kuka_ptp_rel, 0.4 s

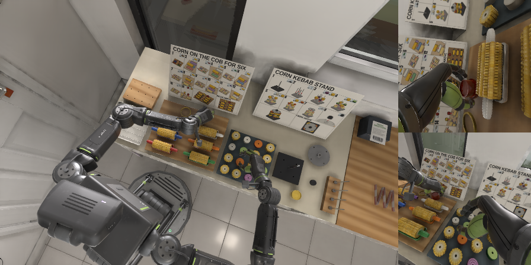R joints 69 77 -72 101 116 -40 -4, 495 -285 172, -1 51 -86, 93 32 18, 28, tips 15 25 124, 23 68 125, 6 68 125, -10 40 66, -21 39 59. L joints 71 11 -85 78 29 -71 36, 602 5 47, 24 36 -90, -86 51 -2, 60, tips 15 -9 124, 24 -84 125, 6 -84 125, -10 -41 63, -21 -39 58. Torso joints 353. Base. Camera 268 -205 1159, 22 15 -96, 57 -82 0

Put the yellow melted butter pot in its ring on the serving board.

R: PTP_REL {A1 -0.02, A2 0.01, A3 0.01, A4 -0.02, A5 0.05, A6 0.00, A7 -0.05}
R: GRIP(28.0)
L: PTP_REL {A1 2.86, A2 -0.85, A3 3.12, A4 1.10, A5 4.08, A6 -3.42, A7 -1.97}
L: GRIP(60.2)
L: SET_ring({ring_x 0.0, ring_y 1.0, ring_z 2.0})
L: SET_little({little_x -0.5, little_y -0.1, little_z 1.0})
